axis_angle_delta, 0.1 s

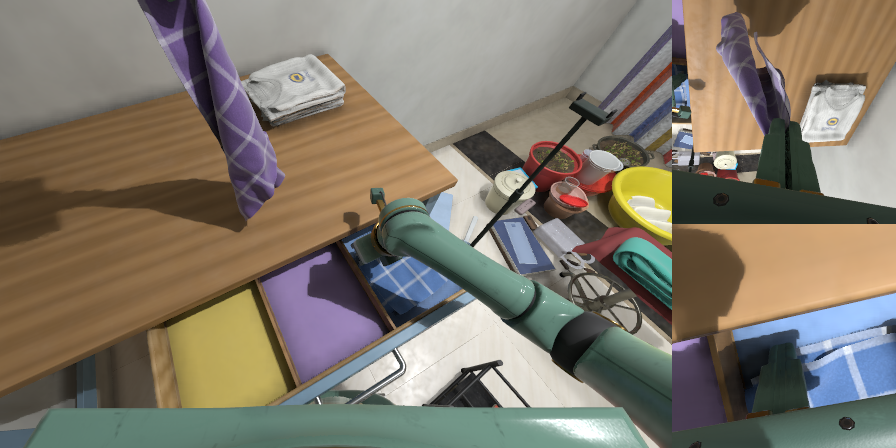R 460 -76 721, 31 16 -94, 47 -88 0, 0. L 516 163 1181, 35 -1 -94, 84 45 31, 2. Base. Head 0 57. Camera 172 0 1274, 54 0 -84, 0 -100 0

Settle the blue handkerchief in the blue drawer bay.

right position: -0.3 -0.1 0.9; rotation: -0.03 0.87 -0.50 0.1
left position: 0.0 0.0 0.0; gripper: 0.1
base: 0.0 0.0 0.0
